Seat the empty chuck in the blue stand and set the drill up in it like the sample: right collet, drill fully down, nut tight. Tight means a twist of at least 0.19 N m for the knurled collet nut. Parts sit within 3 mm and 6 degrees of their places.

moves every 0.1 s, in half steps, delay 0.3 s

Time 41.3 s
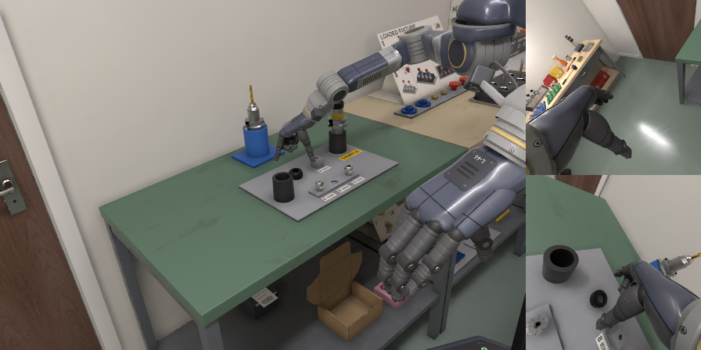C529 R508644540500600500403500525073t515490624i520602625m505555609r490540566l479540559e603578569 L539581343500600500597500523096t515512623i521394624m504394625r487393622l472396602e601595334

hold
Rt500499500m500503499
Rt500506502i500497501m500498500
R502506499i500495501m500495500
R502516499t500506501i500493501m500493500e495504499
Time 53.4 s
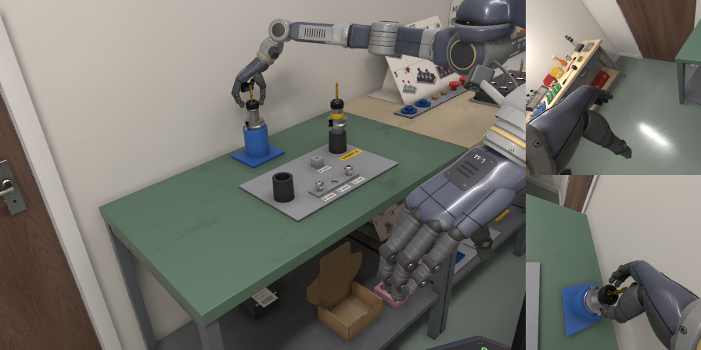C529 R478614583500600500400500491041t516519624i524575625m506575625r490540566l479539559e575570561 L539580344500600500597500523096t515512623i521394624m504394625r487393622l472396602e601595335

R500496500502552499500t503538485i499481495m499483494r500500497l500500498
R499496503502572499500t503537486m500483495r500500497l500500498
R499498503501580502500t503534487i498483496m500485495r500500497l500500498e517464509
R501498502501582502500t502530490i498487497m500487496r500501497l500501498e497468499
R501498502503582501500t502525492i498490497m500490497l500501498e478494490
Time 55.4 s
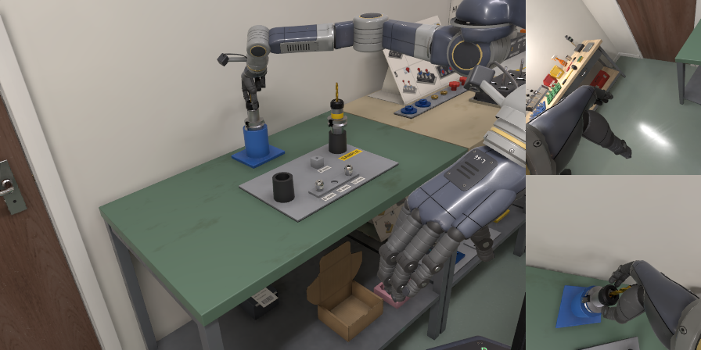C529 R479614584501600500455501589051t515513625i524579625m507579625r490540559l479540553e573564560 L539580343500600500597500523096t515512623i521394624m504394625r487393622l472396602e601595335

R499498498501416502500t500505500i500498500m500499500r500500504
R502496499499420503500t501517498i499492500m500492499r500500502l501500500
R503498498498420501500t500506500i500494500m500494500r500500502l500500501
R502498499501436502500t500498500i500495500m500490500
R501500497501458502500i500495500m500496501
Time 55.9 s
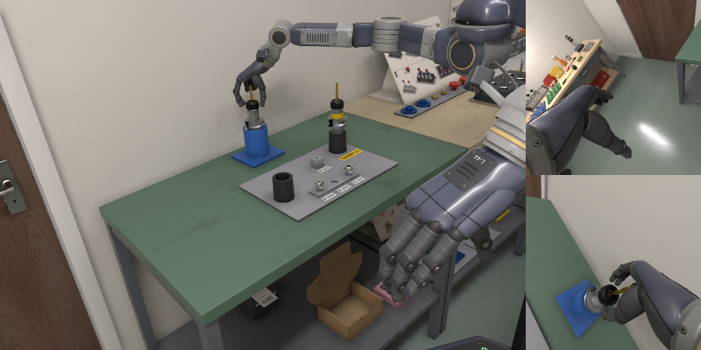C529 R478614583501600500403501523050t515515625i524580625m507580625r490540565l479539559e580570564 L539581343500600500597500523096t515512623i521394624m504394625r487393622l472396602e601595334

R502500496500480500500t500498500i500495500m500496500
R503498498500494500500t500508499m500498499l500500499
Rt501520496i499493498m499492497r500500498l500500498
Rt503531491i499487496m499487495r500500497l501500497
Rt503533489i498484495m499485494
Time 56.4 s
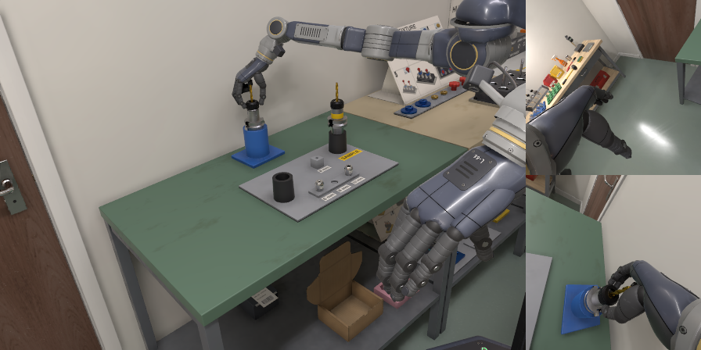C529 R478614583500600499402500481039t515517624i523571625m507570625r490540566l479539560e574572560 L538581343500600500597500523096t515512623i521394624m504394625r487393622l472396602e601595334

Rt503534489i498482495m500483494r500500497l501501497
R502494499t503533490r500500497
Rt502530491i498484496m500485495l500500498
R503494498t502527493i498487497m500487496r500500497l500500498
R503494498t501523494i498490497m500490496l500500498
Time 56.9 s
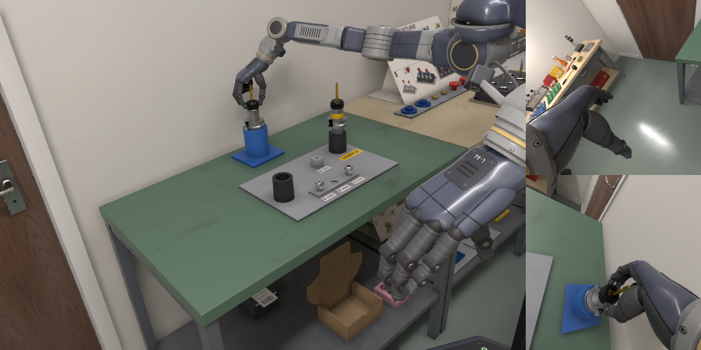C529 R478614583500600499402500481033t515521624i524570625m506569625r491540562l479540556e574572560 L539580344500600500597500523096t515512623i521394624m504394625r487393622l472396602e601595334

Rt501519496i498491498m500491497r499501497l500501498
Rt500516496i498492498m500492497l500501498
R503494498500504500500t500514497m500493498
R503496498500514500500i499492498r500501499l500501499
R503496498500532500500t501518496i499491498m500491497e524492514
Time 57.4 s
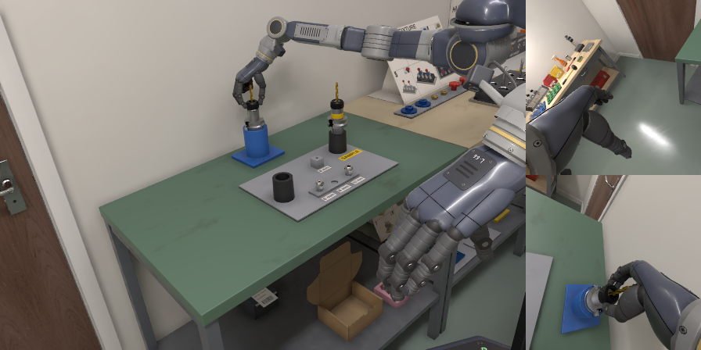C529 R478614583500600500402500481034t515521624i524570625m506569625r490541558l479541552e574572560 L538580344500600500597500523096t515512623i521394624m504394625r487393622l472396602e601595334

R504494500502558499500r500502499
R504494500502574499500t502515497i499493498m500493497
R504496500501580502500
R504496500499582503500t502517496i498491498m500491497e489494497
R504494500498584501500t503523494i498488497m500489496e470516485
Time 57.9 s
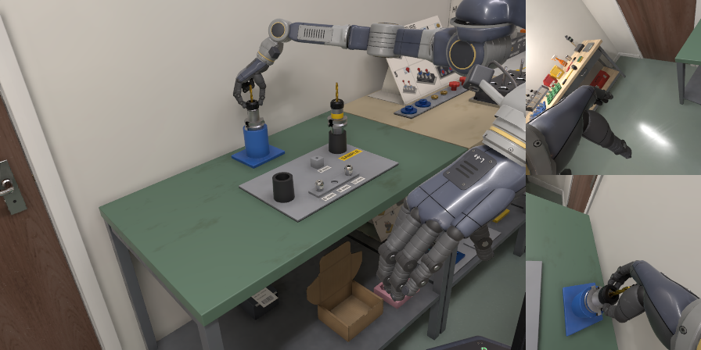C529 R478614583501600500401501514034t514520624i524570625m506569625r490542556l478542551e580569564 L538580344500600500597500523096t515512623i521394624m504394625r487393622l472396602e601595335

R503496498500594500500e449514472
R503496498500604500500t503524494i498487497m499488496
R503494498500606500500t503525493m499488496
R503494498501602497500t503523494i498489497m500489496
R505494497501580497500t501511498i499495499m500496499
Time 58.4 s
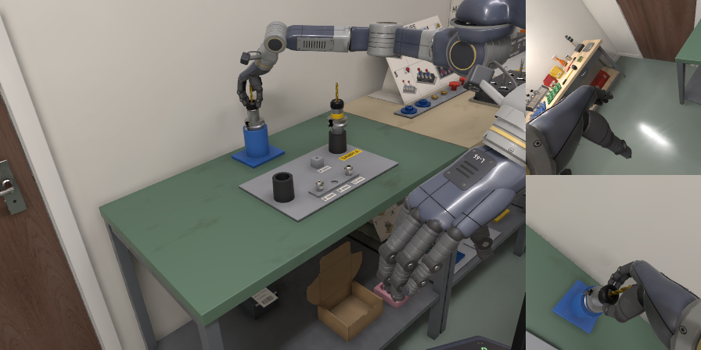C529 R479614584500600500443500582034t514521624i524570625m507569625r490543556l478542551e572569559 L538580344500600500597500523096t515512623i521394624m504394625r487393622l472396602e601595335

R505494497502548499500t501500500i500501500m501501500
R505494497500516500500t501498500i500502500m500502500
R504496500500488500500t501497500i500503500m500503500
R503498501500452500500t501497500i500504500m500503500e547502545
R502500499500418500500t500492500i500509500m500509500r500499502l500499501
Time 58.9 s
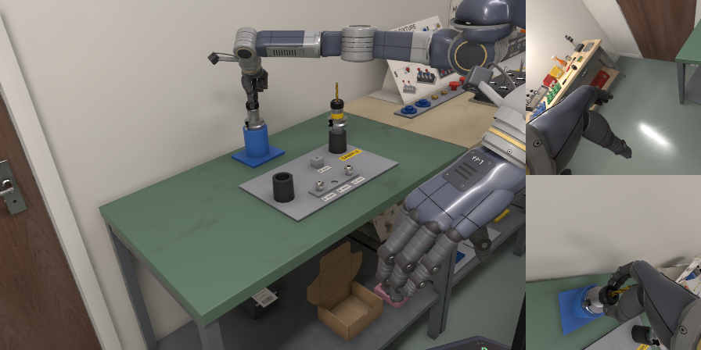C529 R479614583500600500510500600037t513519624i524571625m506570625r490543556l478542551e556567545 L538581343500600500597500522096t515512623i521394624m504394625r487393622l472396602e601595335

R504502500497400499500t500495500m500508500r500498506l500499503
R503502498497392499500m500506500r500499505l500499504e578522552
R501498497498396501500l501497504
R501498497499406503500t501500500r500500502l501498503e543516522
R499498498499412503500t501505500i500496500m500496500r500499505l501499504
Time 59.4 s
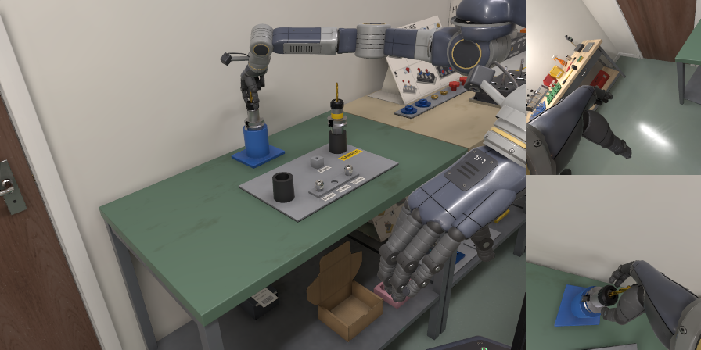C529 R479614584501600500448501585053t514512624i524580625m506580625r490541560l478541553e574570561 L539580343500600500597500523096t515512623i521394624m504394625r487393622l472396602e601595335

R502498499498416501500t501511500i499496500r500499504
R502500499498418501500t500503500i500497500m500497500
R501500497499426503500t500507499i500496499m500496499
R501500497501448502500t501520496i499489499m500490498r500500498l500501498
R502498496501474502500t503534490i498482497m500483495r500500497l500500497
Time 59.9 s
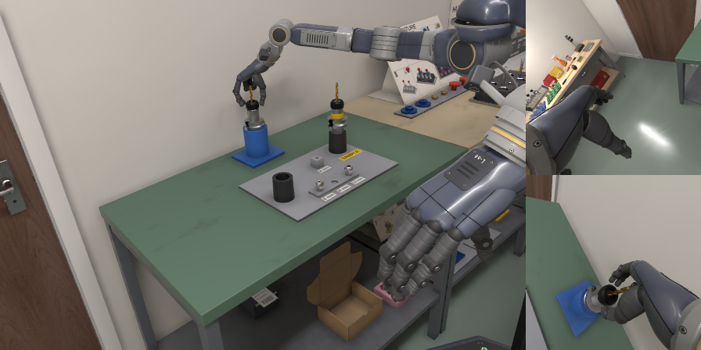C529 R479614583501600500401501516044t515518624i524577625m506577625r490540566l479539559e578575562 L539580343500600500597500523096t515512623i521394624m504394625r487393622l472396602e601595335

R501496497501502502500t503537487i498483496m499484495r500500497l501500497
R499498498500528500500t503538485i498480494m499484494r500500497l501501498e518498511
R500498500502556499500m499484494r500500497l501501498
R502498499502576499500t503535487i498482495m500485495r500500497l500500498
R502498499501584502500t503532489i499483496m500487496r500500497l500500498e512508505
